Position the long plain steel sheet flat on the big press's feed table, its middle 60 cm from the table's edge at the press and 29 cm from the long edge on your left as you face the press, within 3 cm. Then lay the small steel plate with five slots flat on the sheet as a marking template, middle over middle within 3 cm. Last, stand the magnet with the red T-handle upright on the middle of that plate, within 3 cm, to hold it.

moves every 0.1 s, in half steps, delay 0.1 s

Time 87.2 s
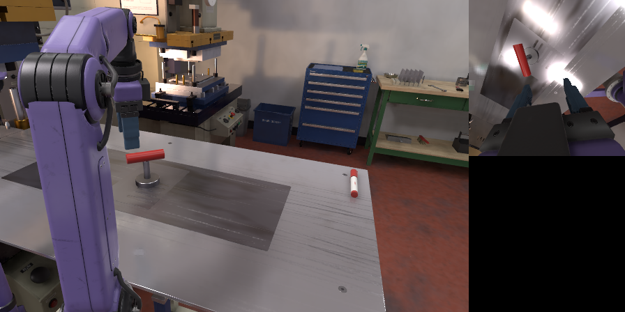C525 R448565404494599513544514411065e460522331

hold
hold
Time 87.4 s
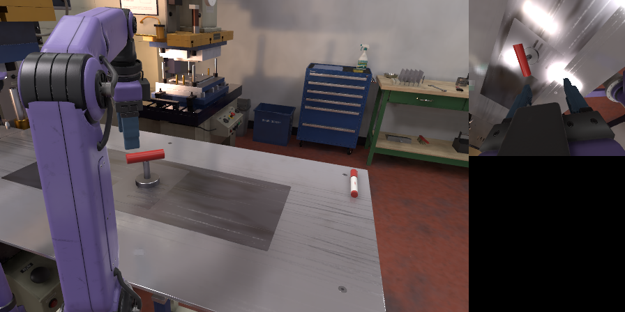C525 R448565404494599513544514411065e460522331

hold
hold
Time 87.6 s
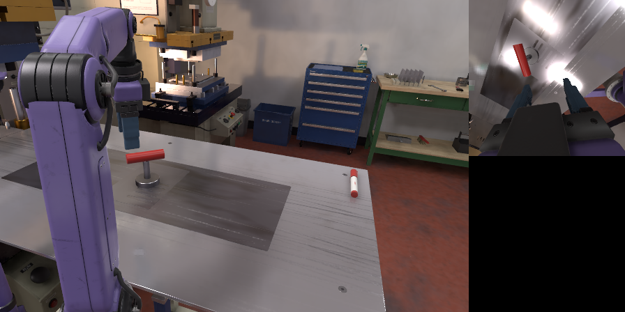C525 R448565404494599513544514411065e460522331

done
